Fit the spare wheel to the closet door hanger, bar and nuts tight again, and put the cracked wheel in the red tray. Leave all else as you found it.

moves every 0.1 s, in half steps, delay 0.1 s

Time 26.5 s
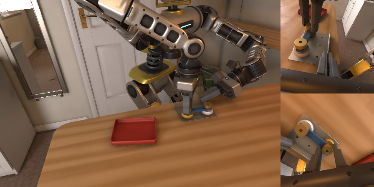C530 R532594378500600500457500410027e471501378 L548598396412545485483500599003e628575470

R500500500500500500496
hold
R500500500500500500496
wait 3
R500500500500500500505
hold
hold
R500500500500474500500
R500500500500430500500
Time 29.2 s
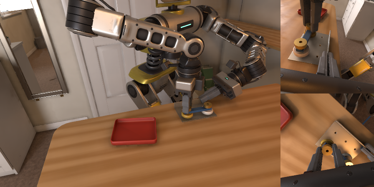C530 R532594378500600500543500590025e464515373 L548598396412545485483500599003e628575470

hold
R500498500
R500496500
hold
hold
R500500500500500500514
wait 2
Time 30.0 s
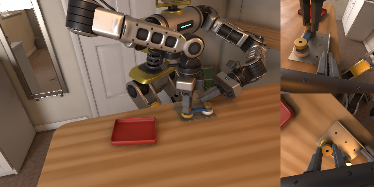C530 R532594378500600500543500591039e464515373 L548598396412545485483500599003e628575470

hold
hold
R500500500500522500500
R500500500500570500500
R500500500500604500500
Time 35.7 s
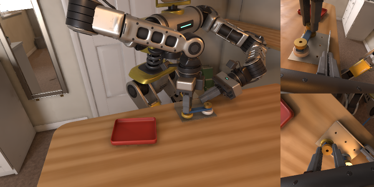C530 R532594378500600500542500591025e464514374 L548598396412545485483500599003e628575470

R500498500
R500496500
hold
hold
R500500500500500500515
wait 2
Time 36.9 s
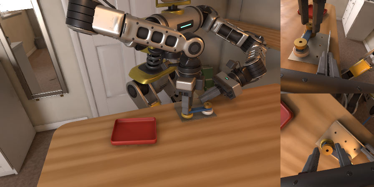C530 R532594378500600500550500587040e464513374 L548598396412545485483500599003e628575470

R500500500500616500500
R500500502500618500500
R500500500500618500500
R500500500500616500500
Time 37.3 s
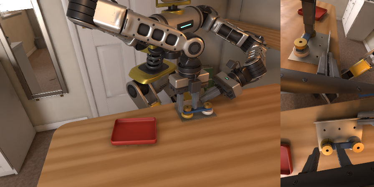C530 R532594378500600500598500520040e466509375 L548598396412545485483500599003e628575470

R502500500500616500500
R500500500500616500500
R500500500500618500500
R500500500500618500500
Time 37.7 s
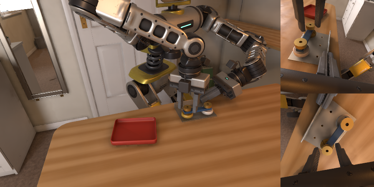C530 R532594378500600500577500436040e469504377 L548598396412545485483500599002e628575470

R500500500500616500500
R500500500500616500500
R500500500498616500500
R500500500498590500500
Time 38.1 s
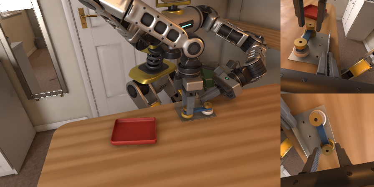C530 R532594378500600500497500400040e472498380 L548598396412545485483500599002e628575470

R500500502500542500500
hold
R500500500500500500500
hold
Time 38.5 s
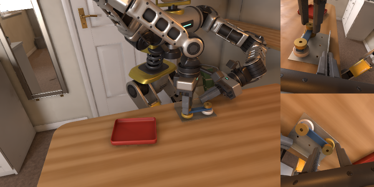C530 R532594378500600500457500409040e475495382 L548598396412545485483500599003e628575470

hold
R500500500500500500496
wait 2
R500500500500500500496
hold
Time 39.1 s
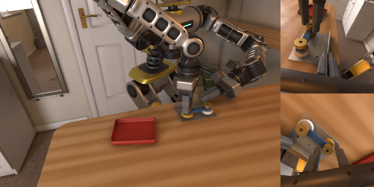C530 R532594378500600500457500410032e475495382 L548598396412545485483500599002e628575470

R500500500500500500496
hold
R500500500500500500496
hold
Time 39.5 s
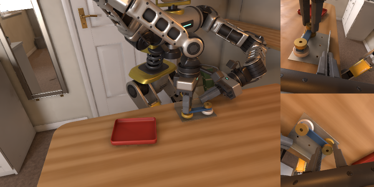C530 R532594378500600500457500410026e475495382 L548598396412545485483500599003e628575470

R500500500500500500496
hold
R500500500500500500496
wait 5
R500500500500478500500
R500500500500440500500
R500500500500416500500
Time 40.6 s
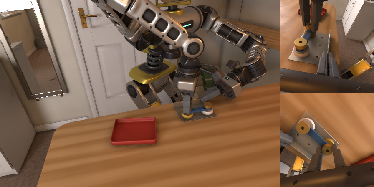C530 R532594378500600500470500405025e474496381 L548598396412545485483500599003e628575470

R500500500500410500500
R500500500500408500500
R500500500500408500500
R500500500500408500500
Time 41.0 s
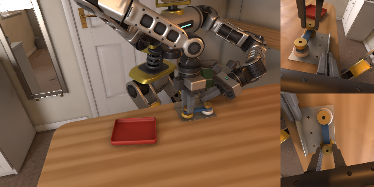C530 R532594378500600500546500411025e470502378 L548598396412545485483500599003e628575470

R500500500500414500500
R500500500502448500500
R500500500502482500500
hold
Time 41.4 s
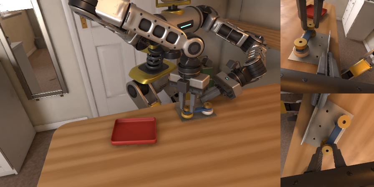C530 R532594378500600500578500437025e468505377 L548598396412545485483500599003e628575470

hold
R500498500
R500496500
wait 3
R500498500
hold
hold
R500498500500500500514
hold
hold
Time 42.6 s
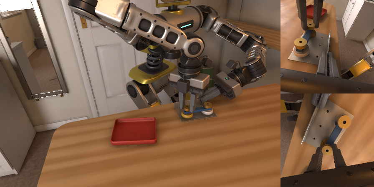C530 R532594378500600500578500437034e468505377 L548598396412545485483500599002e628575470

hold
hold
R500500500500500500496
hold
R500500500500500500496
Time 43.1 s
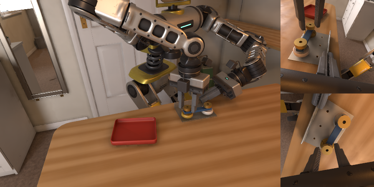C530 R532594378500600500578500437035e468505377 L548598396412545485483500599003e628575470

hold
R500500500500500500496
hold
R500500500500500500496
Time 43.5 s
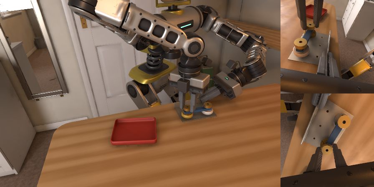C530 R532594378500600500578500437027e468505377 L548598396412545485483500599003e628575470

hold
R500500500500500500496
hold
R500500500500500500496
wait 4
R500500500500492500500
R500500500500476500500
R500500500500464500500
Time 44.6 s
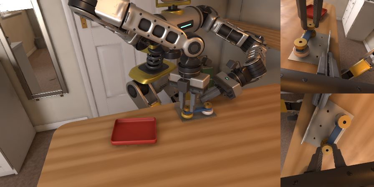C530 R532594378500600500579500439025e468505377 L548598396412545485483500599003e628575470

R500500500500460500500
R500500500500460500500
R500500500500460500500
R500500500500460500500
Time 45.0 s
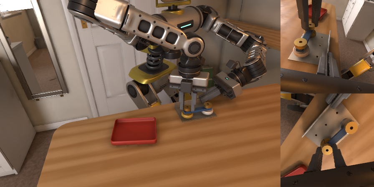C530 R532594378500600500594500465025e467507376 L548598396412545485483500599003e628575470

R500500500500460500500
R500500502500460500500
R500500502500460500500
R500500500500460500500
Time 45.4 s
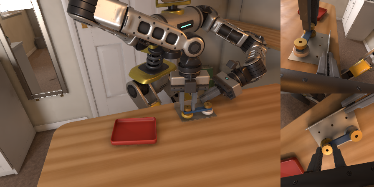C530 R532594378500600500600500495025e466508375 L548598396412545485483500599003e628575470

R500500500500460500500
R500500500500460500500
R500500500500462500500
R500500500500476500500
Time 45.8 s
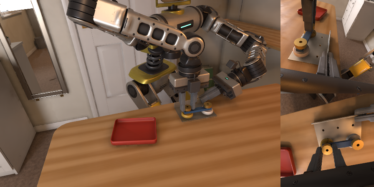C530 R532594378500600500597500526025e466510375 L548598396412545485483500599003e628575470

hold
hold
R500500500500496500500
R500500500500462500500
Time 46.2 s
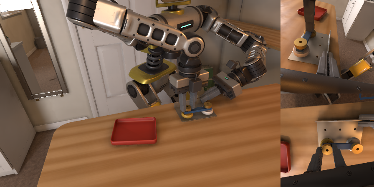C530 R532594378500600500593500536025e466510375 L548598396412545485484500599003e628575470

R500500500500422500500
R500500500500402500500
R498500502500398500500
R498500502500418500500
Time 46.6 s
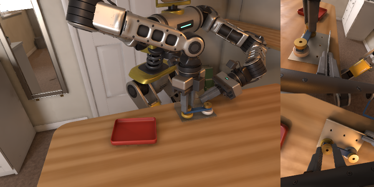C530 R532594378500600500565500576025e465512374 L548598396412545485483500599003e628575470

R500500500500460500500
R500500500
hold
hold
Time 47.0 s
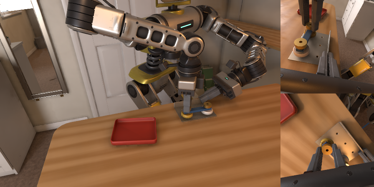C530 R532594378500600500532500595025e464513374 L548598396412545485484500599002e628575469

R500498500500500500500
R500496500
L500500500
hold
hold
R500500500500500500514
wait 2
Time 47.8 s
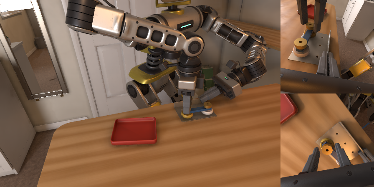C530 R532593378500600500532500595039e464513374 L548598396412545485483500599003e628575470

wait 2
R500500500500526500500
R500500500500574500500
R500500500500606500500
R498500500500616500500
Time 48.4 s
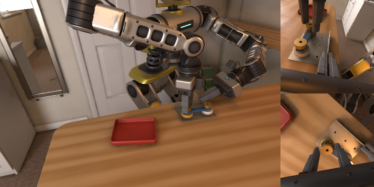C530 R532593378500600500556500583039e465512374 L548598396412545485484500599003e628575470

R498500500500618500500
R500500500500618500500
R502500500500616500500
R500500500500616500500
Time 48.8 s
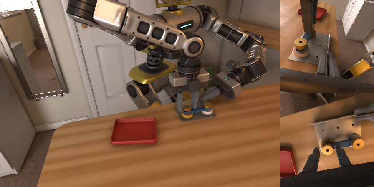C530 R532594378500600500600500508039e466508376 L548598396412545485483500599003e628575470

R500500500500616500500
R500500500500616500500
R500500500500618500500
R500500500500618500500
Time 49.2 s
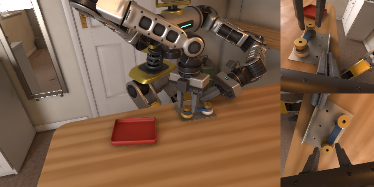C530 R532594378499600500569501428039e469503378 L548598396412545485483500599002e628575470

R500500500500616500500
R500500500500616500500
R500500500500590500500
R500500500500542500500
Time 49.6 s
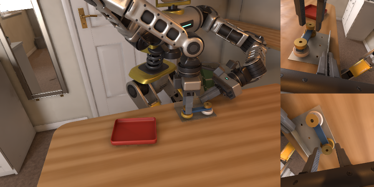C530 R532594378500600501486501401039e473496381 L548598396412545485483500599003e628575470

R500500500500510500500
hold
hold
hold
R500500500500500500496
